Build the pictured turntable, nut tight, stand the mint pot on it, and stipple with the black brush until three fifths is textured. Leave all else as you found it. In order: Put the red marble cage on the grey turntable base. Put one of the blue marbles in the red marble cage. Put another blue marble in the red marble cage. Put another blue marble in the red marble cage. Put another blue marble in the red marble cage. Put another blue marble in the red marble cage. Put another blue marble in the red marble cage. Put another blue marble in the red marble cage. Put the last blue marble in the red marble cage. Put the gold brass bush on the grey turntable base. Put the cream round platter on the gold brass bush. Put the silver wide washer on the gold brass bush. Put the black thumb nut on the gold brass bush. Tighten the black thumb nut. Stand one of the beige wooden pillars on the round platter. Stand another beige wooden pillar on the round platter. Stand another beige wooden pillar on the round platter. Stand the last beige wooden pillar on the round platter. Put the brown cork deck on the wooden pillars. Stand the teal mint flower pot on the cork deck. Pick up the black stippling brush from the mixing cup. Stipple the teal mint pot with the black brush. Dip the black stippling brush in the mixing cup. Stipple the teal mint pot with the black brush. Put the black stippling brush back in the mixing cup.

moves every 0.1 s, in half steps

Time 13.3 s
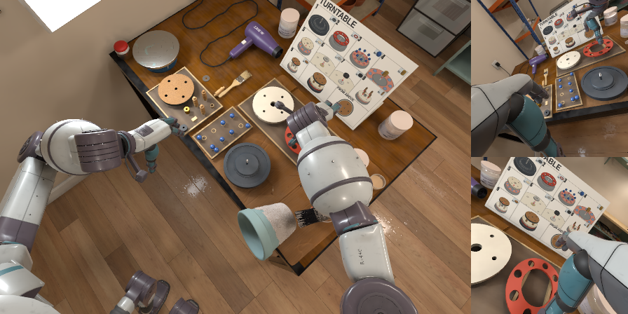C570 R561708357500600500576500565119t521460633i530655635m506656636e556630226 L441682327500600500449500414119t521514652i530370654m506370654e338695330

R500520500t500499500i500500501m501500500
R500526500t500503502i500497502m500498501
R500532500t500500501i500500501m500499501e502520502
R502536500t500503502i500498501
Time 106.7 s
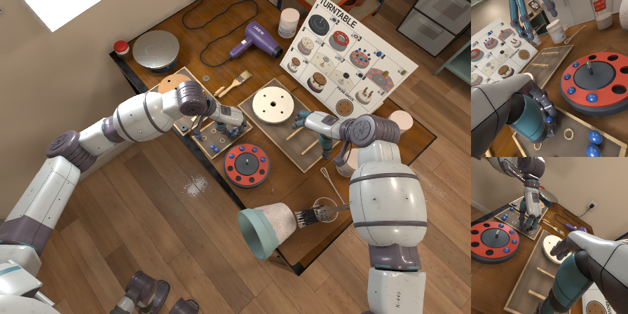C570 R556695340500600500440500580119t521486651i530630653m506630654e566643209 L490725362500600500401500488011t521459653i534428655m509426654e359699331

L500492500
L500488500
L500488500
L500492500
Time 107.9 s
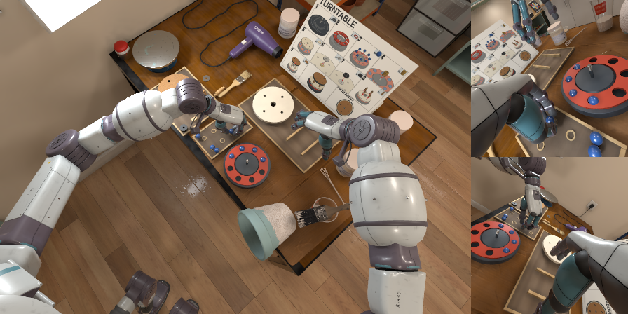C570 R556695340500600500440500580119t521486651i530630653m506630654e566643209 L490723362500600500401500488011t522459653i534428655m509427654e359698332

L500470500
L500464498
L502454498
L504450496e508472512
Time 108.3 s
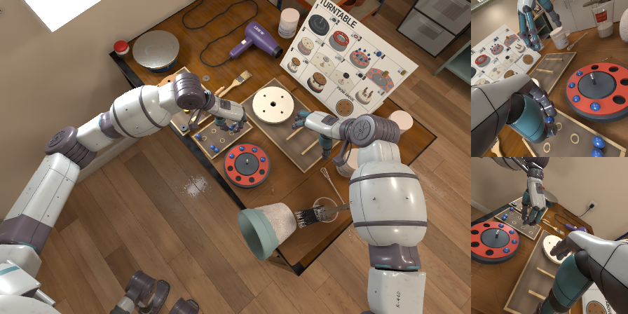C570 R556695340500600500440500580119t521486651i530630653m506630654e566643209 L490714362500600500401500488011t522459653i534428655m509427654e360695333

L514454482
L523462467500498500500
L533476453
L535490447500496500500
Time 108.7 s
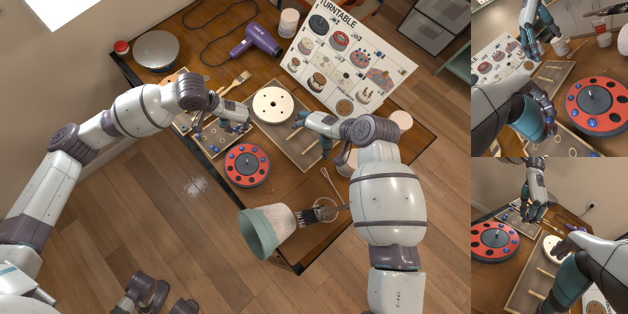C570 R556695340500600500440500580119t521486651i530630653m506630654e566643209 L495708355500600500401500487011t522459653i534428655m509427654e363691334

L537498443
L539500443500496500500
L541500443
L541502443500496500500
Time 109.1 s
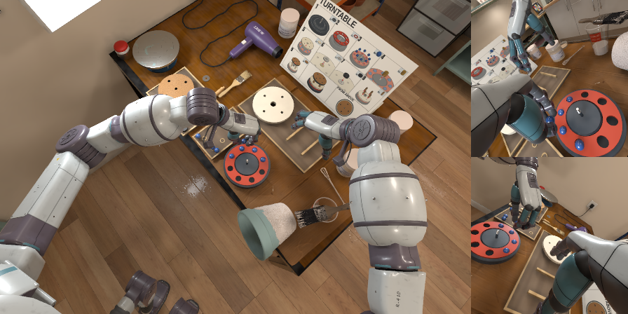C570 R556695340500600500440500580119t521486651i530630653m506630654e566643209 L502708344500600500401500484011t522459653i534428655m509427654e370693334

L539502443e534502497
L537502443500496500500
L535500445
L535500441500498500500
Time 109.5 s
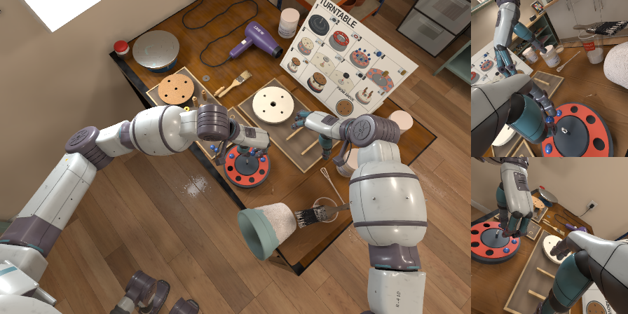C570 R556695340500600500440500580119t521486651i530630653m506630654e566643209 L510708332500600500402500482011t522459653i534428655m509427654e377694333

L535500443500498500500
L535504445500496500500
L531518457
L523532467500498500500
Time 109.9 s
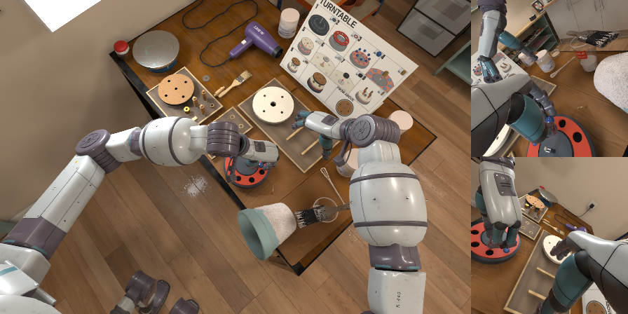C570 R556695339500600500440500580119t521486651i530630653m506630654e566643209 L516710322500600500402500480011t522459653i534428655m509427654e384696331

L514540484
L504540494
L500536500
L500526500e492508498
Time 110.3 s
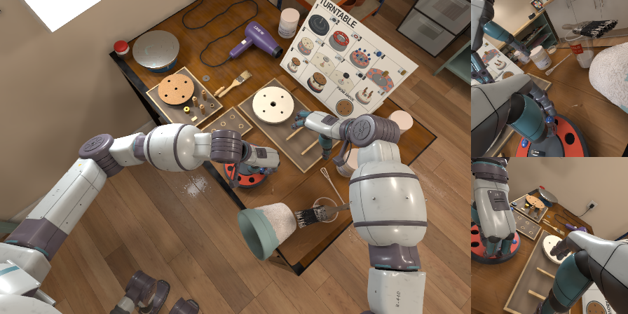C570 R556695340500600500440500580119t521486651i530630653m506630654e566643209 L517718321500600500402500480011t522459653i534428655m509427654e384700329

L500516500
L500508500
L500504500
hold
hold
